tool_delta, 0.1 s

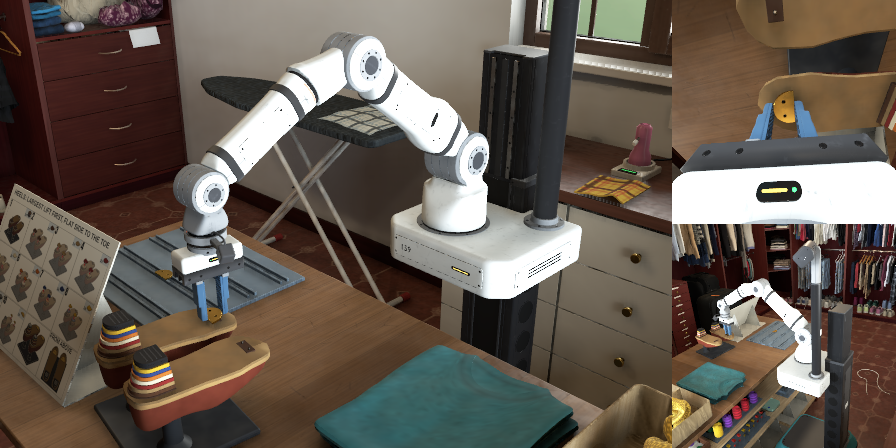R -225 655 1124, 0 100 1, -81 0 -58, 28. Base. Camera 806, -1 41 91, 100 2 0

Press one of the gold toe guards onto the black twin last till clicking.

R500500506500500500472
